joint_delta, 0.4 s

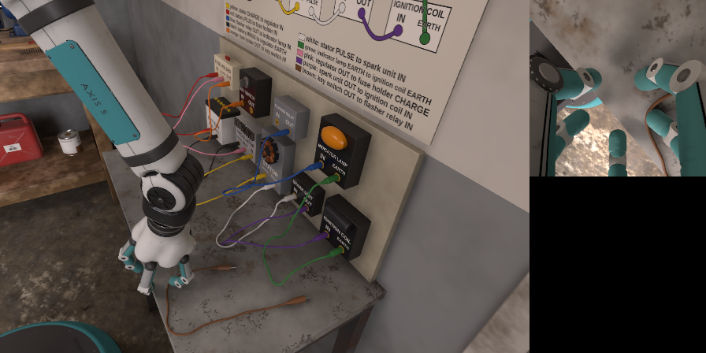R joints 47 49 106 12 40 53, 379 -296 25, -8 28 -96, -35 -91 -23, 56, tips 0 -36 147, 35 -11 147, 22 29 147, -21 29 147, -34 -11 147. Torso joints 750. Base. Camera 216 -711 553, 59 55 -59, 71 -70 5

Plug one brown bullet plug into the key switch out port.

R503492492496518502501t500501500i500500500m500501500r500500500l500501500 B500500500
